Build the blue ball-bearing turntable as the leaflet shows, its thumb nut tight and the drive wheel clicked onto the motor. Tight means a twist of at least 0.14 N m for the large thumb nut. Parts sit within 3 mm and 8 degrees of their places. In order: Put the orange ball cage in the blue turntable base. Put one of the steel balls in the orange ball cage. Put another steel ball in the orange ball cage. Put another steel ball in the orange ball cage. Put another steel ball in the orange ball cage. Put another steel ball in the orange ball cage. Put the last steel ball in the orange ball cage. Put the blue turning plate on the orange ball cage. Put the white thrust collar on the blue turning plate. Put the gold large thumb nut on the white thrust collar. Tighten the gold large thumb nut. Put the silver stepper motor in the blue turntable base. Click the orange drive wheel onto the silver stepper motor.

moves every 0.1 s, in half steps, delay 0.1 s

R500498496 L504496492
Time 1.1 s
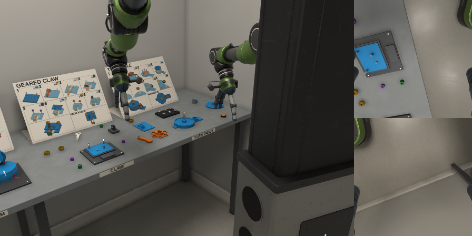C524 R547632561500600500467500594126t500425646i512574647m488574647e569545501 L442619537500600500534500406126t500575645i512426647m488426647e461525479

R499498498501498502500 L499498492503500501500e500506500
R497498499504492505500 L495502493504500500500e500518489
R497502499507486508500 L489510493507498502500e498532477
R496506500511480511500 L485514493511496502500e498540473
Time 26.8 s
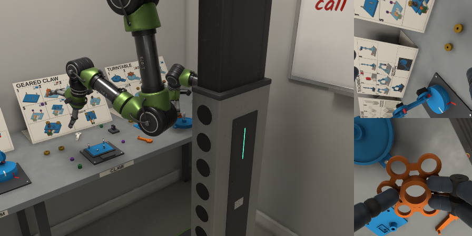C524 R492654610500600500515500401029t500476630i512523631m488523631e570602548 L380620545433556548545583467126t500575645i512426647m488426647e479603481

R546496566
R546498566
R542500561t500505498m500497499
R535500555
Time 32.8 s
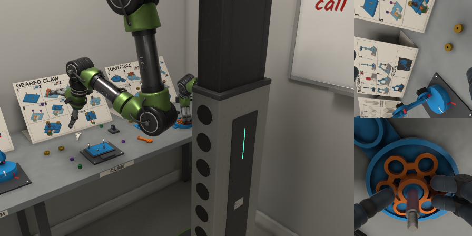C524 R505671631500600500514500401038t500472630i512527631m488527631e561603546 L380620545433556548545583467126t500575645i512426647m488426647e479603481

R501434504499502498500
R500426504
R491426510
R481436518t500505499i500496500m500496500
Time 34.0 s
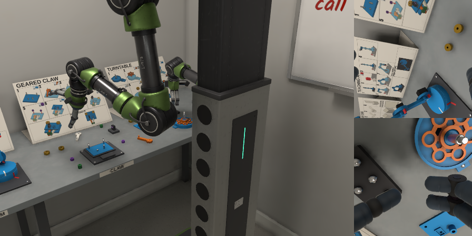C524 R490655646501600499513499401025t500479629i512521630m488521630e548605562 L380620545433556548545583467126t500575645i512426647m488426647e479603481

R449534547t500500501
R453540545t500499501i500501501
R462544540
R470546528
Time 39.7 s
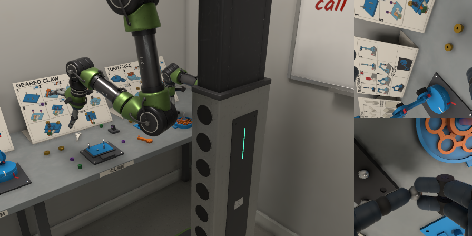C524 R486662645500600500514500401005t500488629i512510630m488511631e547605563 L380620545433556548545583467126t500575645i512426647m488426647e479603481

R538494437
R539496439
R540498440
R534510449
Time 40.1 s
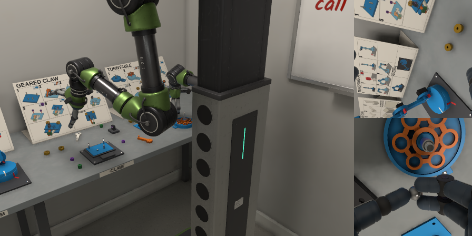C524 R494661633500600500514500401005t500488629i512510630m488511631e555605554 L380620545433556548545583467126t500575645i512426647m488426647e479603481

R526520460
R515528477
R507526491
R503518497
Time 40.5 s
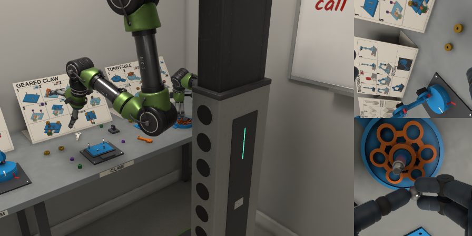C524 R498665627500600500514500401005t500488629i512510630m488511631e561603548 L380620545433556548545583467126t500575645i512426647m488426647e479603481

hold
R502502499
hold
hold
hold
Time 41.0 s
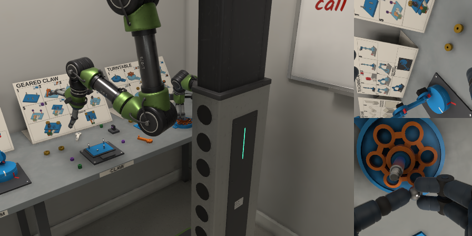C524 R498666627500600500514500401005t500488629i512510630m488511631e561603548 L380620545433556548545583467126t500575645i512426647m488426647e479603481

R501502497
R503506497
R503510497
R505512496
R503514497
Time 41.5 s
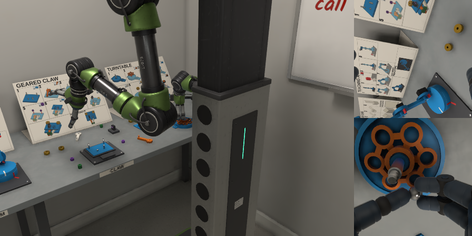C524 R498668627500600500514500401005t500488629i512510630m488511631e561603548 L380620545433556548545583467126t500575645i512426647m488426647e479603481

R503514497
R504512499
R504512499
R502512499
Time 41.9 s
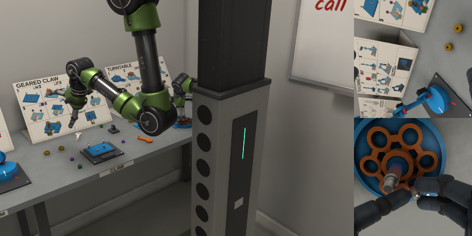C524 R499670626500600500514500401005t500488629i512510630m488511631e562603548 L380620545433556548545583467126t500575645i512426647m488426647e479603481

R502510499
R502508499
R502506499
hold
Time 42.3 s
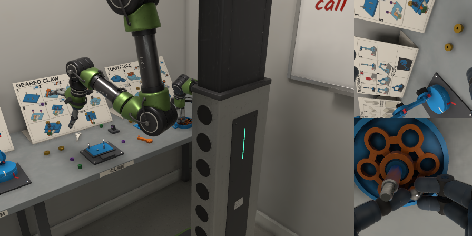C524 R499672626500600500514500401005t500488629i512510630m488511631e561603548 L380620545433556548545583467126t500575645i512426647m488426647e479603481

R502502499
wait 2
Rt500502499m500497499
R499500498t500501500i500499500m500499500
Rt500499500i500501500m500501500
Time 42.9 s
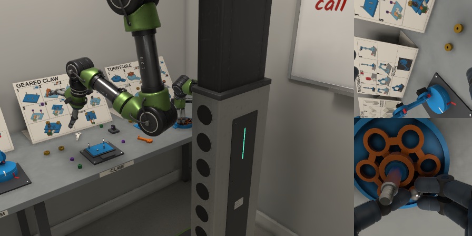C524 R499672627500600500514500401005t500488629i512510630m488511631e561603548 L380620545433556548545583467126t500575645i512426647m488426647e479603481

Rt500498500i500502500m500502500
Rt500497500i500503500m500503500
Rt500496500i500504500m500504500
Rt500497500i500504500
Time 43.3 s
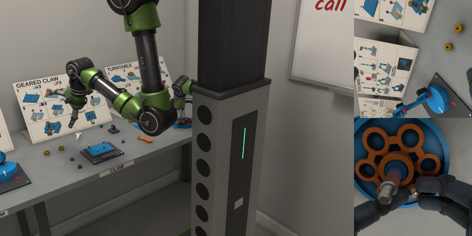C524 R499673626500600500514500401009t500486629i512512631m488513631e561603548 L380620545433556548545583467126t500575645i512426647m488426647e479603481

hold
hold
hold
R502488499
R502476499
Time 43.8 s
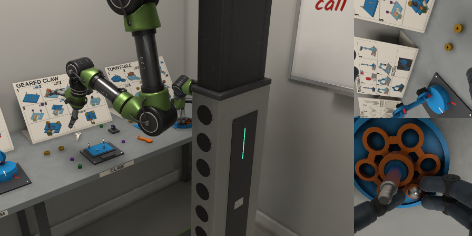C524 R499673626500600500514500401016t500483629i512516631m488516631e561603548 L380620545433556548545583467126t500575645i512426647m488426647e479603481

R500460500
R496452501
R488446509500506500500
R479448518500512500500t500497500i500503500m500503499
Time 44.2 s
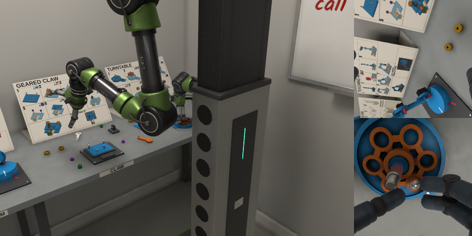C524 R499668627500600500514500401016t500483629i512516631m488516631e562603548 L380620545433556548545583467126t500575645i512426647m488426647e479603481

R465458532500522500500
R456472542500528500500
R456486555500530500500
R465494560500530500500
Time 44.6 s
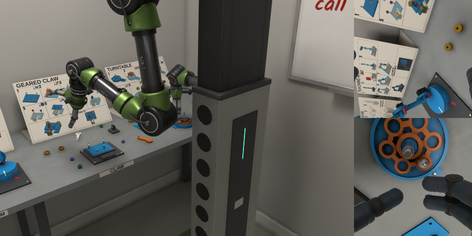C524 R494660631500600500504500400021t500481629i512518631m488518630e557604553 L380620545432556548545583467126t500575645i512426647m488426647e479603481

R480498556500534500500
R491498546500538500500
R503498542500540500500
R508498544500542500500
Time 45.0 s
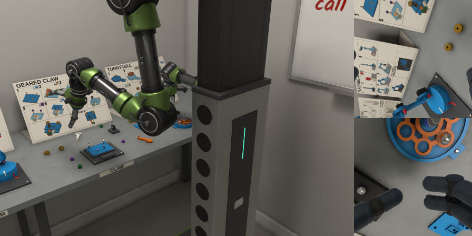C524 R489660640500600500487500401021t500480629i512519631m488519630e548605562 L380620545433556548546583467126t500575645i512426647m488426647e479603481

R512502549500542500500
R513504551502542499500
R513504553502542499500
R514502555500542500500
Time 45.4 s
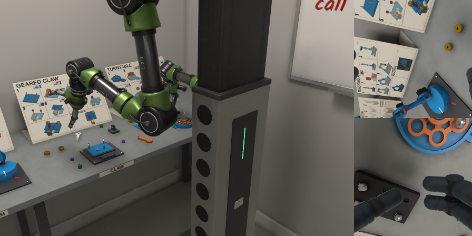C524 R490660649500600500461499408021t500480629i512519631m488519630e542604569 L380620545433556548545583467126t500575645i512426647m488426647e479603481

R515504556500542500500
R512506555500542500500
R512506555500540500500
R511506553499540498500
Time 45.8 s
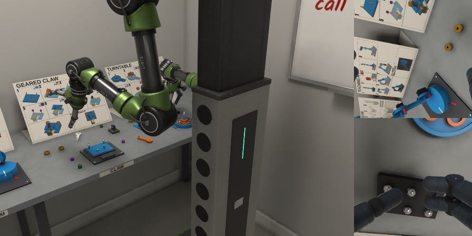C524 R492661658499600500439499421021t500480629i512519631m488519630e536603577 L380620545433556548545583467126t500575645i512426647m488426647e479603481

R511504547499542498500
R508506538502540499500
R507516531502528499500
R505528526
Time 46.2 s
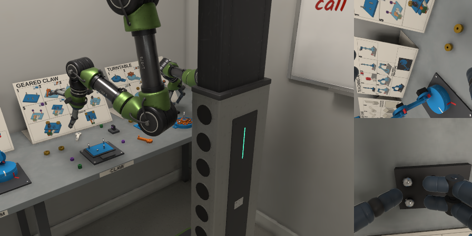C524 R494662667500600499422499437021t500480629i512519631m488519630e531600586 L380620545433556548545583467126t500575645i512426647m488426647e479603481

R506534515
R503532507
R504522500
R502510499
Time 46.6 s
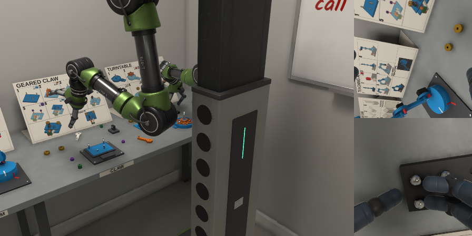C524 R494667670500600500418500442021t500480629i512519631m488519630e529598590 L380620545433556548545583467126t500575645i512426647m488426647e479603481

hold
hold
hold
R501502497
R499506498
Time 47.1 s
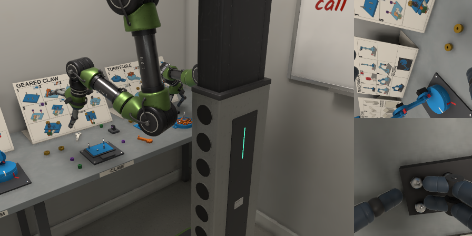C524 R495669670500600500418500442021t500480629i512519631m488519630e529598590 L380620545433556548545583467126t500575645i512426647m488426647e479603481

R499510496
R497512497
R497512497
R497510499
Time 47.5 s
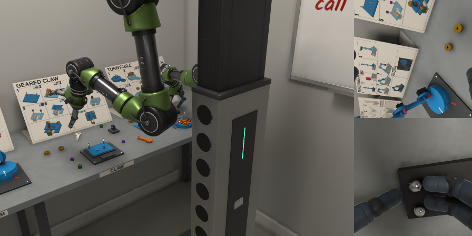C524 R494671670500600500418500442021t500480629i512519631m488519630e528598590 L380620545433556548545583467126t500575645i512426647m488426647e479603481

R497510499
R499512498
R499512498
R501510497
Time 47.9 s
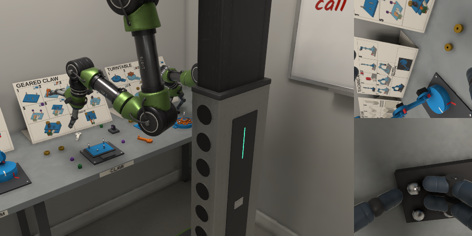C524 R494673670500600500418500442021t500480629i512519631m488519630e528597591 L380620545433556548545583467126t500575645i512426647m488426647e479603481

R502506499
R502498499
hold
hold
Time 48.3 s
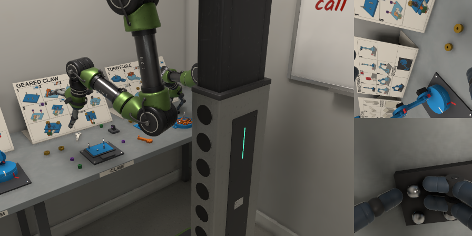C524 R494674670500600500419500442021t500480629i512519630m488519630e528597591 L380620545433556548545583467126t500575645i512426647m488426647e479603481

hold
hold
hold
Ri500501500
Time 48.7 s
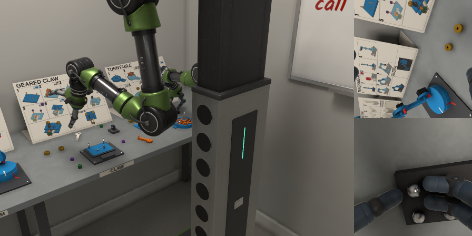C524 R494674670500600500418500442021t500480629i512519631m488519630e528597591 L380620545433556548545583467126t500575645i512426647m488426647e479603481

R502500499500498500500t500505500i500495500m500495500
R504500499500492500500t500502500i500498500m500499500
R504500500500488500500t500503498i500497499m500498499
R504500500500490500500t500503498i500497499m500498499
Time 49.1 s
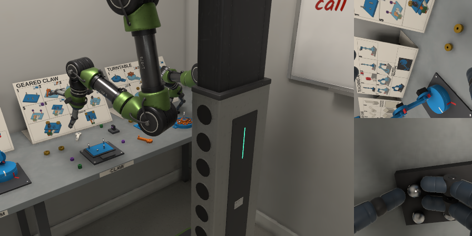C524 R494674670500600500420500440016t500483629i512517631m488517630e528597591 L380620545433556548545583467126t500575645i512426647m488426647e479603481

Rt500503499
Rt500498502i500501501m500501501
R501500497t500500501i500499500m500499500
Rt500499501i500501501m500501501
R501502497t500502500i500498500m500499500
